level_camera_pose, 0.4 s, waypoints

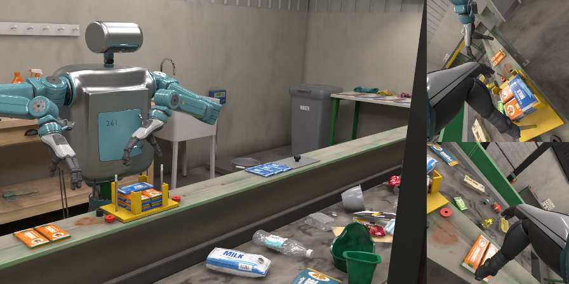R -416 442 1302, -5 100 -7, 71 -2 -70, 96, tips 15 -26 115, 21 120 115, 4 120 117. L -218 432 1520, 6 100 -6, 65 1 76, 96, tips 15 27 115, 21 -120 115, 4 -121 117. Base. Camera 593, 1 23 97, 100 -3 0
R396611576495600493571498430096t500500500i500500500m500500500 L446608630506600494565501576096t500500500i500500500m500500500 B500500500

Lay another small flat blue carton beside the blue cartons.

R396611576495600493571499430096t499500500i500501500 L441623625505600493567502575096m500501500
